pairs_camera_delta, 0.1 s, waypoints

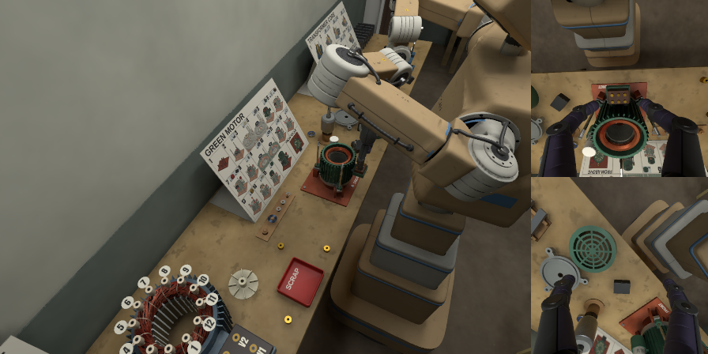R 423 -226 1109, 9 64 76, 27 72 -64, 126, tips 0 -74 146, 0 73 147. L 305 -59 942, 9 65 76, -49 69 -53, 60, tips 0 39 146, 0 -38 146. Base. Camera 862, -9 -65 -76

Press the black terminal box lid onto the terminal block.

R: position x=-35 y=+36 z=+16 rotation rx=+0.1 ry=+0.1 rz=-0.1 grip=-42 thumb thumb_x=+0 thumb_y=+21 thumb_z=+0 index index_x=+0 index_y=-29 index_z=+0 | L: position x=-58 y=+61 z=-65 rotation rx=+0.4 ry=+5.4 rz=+6.2 grip=-1 thumb thumb_x=+0 thumb_y=+1 thumb_z=+0 index index_x=+0 index_y=+0 index_z=+0 | base forward=+0 left=+0 turn_left=+0.0
